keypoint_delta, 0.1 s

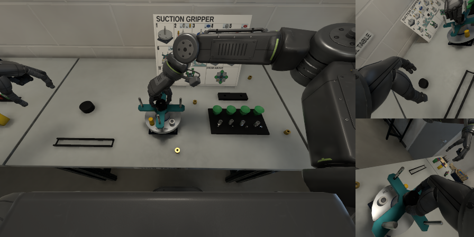R -58 365 296, 1 100 0, -95 1 -32, 21, tips 12 17 105, 12 64 106, 6 37 62, -9 34 55, -18 33 50. L -397 272 258, 0 100 0, -42 0 -91, 64, tips 12 -1 105, 20 -78 105, 5 -78 105, -9 -34 56, -18 -33 50. Base. Head 0 57. Camera 493, 0 84 54, 100 0 0

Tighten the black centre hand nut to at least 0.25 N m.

R501499499483501481512500518t502513497i502484496m500500497r500500497l500500498 L500500500499499495502499503t500500500i500500500m500500500r500500500l500500500 B500500500
